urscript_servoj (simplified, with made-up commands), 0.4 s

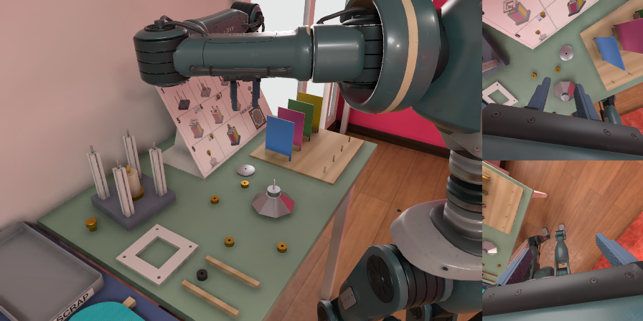R joints 92 53 -62 120 -73 115 -109, 357 -215 383, 0 0 -100, 0 -100 0, 110. L joints 76 77 -78 116 -94 90 42, 384 359 215, 0 0 -100, 6 -100 0, 42. Torso joints 457. Base. Camera -458 493 614, 82 -12 -55, -15 -99 0
right: servoj([1.6063, 0.9174, -1.0835, 2.0908, -1.2767, 2.0010, -1.8980])
right: rq_move(0)
left: servoj([1.3257, 1.3505, -1.3660, 2.0165, -1.6337, 1.5640, 0.7257])
left: rq_move(158)
set_torso([0.457])
set_base([0.000, 0.000, 0.0000])

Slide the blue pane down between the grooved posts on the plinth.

right: servoj([1.6117, 0.9147, -1.0812, 2.0871, -1.2713, 2.0056, -1.8962])
left: servoj([1.3879, 1.2736, -1.4340, 1.9944, -1.6381, 1.5560, 1.0824])
set_torso([0.455])
set_base([0.000, 0.000, -0.0002])
